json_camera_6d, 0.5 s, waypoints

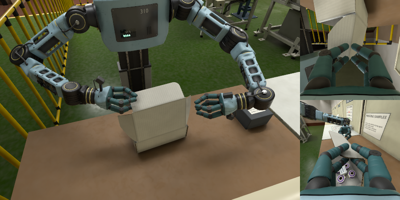R -63 3 638, 99 12 1, -8 70 -71, 3, tips 19 -9 130, 19 10 131, -19 9 131, -19 -10 131. L 194 29 689, -95 16 28, -11 67 -74, 4, tips 18 10 131, 19 -10 131, -19 -10 131, -19 10 131. Base. Camera 696, -3 -71 -70
{"right": {"position": [-0.063, 0.003, 0.638], "rotation": [0.098, -0.707, -0.700, -0.077, 0.696, -0.714], "gripper": 0.003, "thumb": [0.019, -0.009, 0.130], "index": [0.019, 0.010, 0.131], "middle": [-0.019, 0.009, 0.131], "ring": [-0.019, -0.010, 0.131]}, "left": {"position": [0.194, 0.029, 0.689], "rotation": [0.303, 0.729, 0.613, -0.108, 0.666, -0.738], "gripper": 0.004, "thumb": [0.018, 0.010, 0.131], "index": [0.019, -0.010, 0.131], "middle": [-0.019, -0.010, 0.131], "ring": [-0.019, 0.010, 0.131]}, "base": [0.000, 0.000, 0.000]}

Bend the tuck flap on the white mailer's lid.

{"right": {"position": [-0.062, 0.015, 0.655], "rotation": [0.002, -0.907, -0.422, -0.120, 0.418, -0.900], "gripper": 0.005, "thumb": [0.018, -0.011, 0.131], "index": [0.019, 0.011, 0.131], "middle": [-0.019, 0.013, 0.132], "ring": [-0.019, -0.011, 0.131]}, "left": {"position": [0.195, 0.030, 0.689], "rotation": [0.303, 0.730, 0.613, -0.108, 0.666, -0.738], "gripper": 0.004, "thumb": [0.018, 0.010, 0.131], "index": [0.019, -0.011, 0.131], "middle": [-0.019, -0.010, 0.131], "ring": [-0.019, 0.011, 0.131]}, "base": [0.000, 0.000, 0.000]}
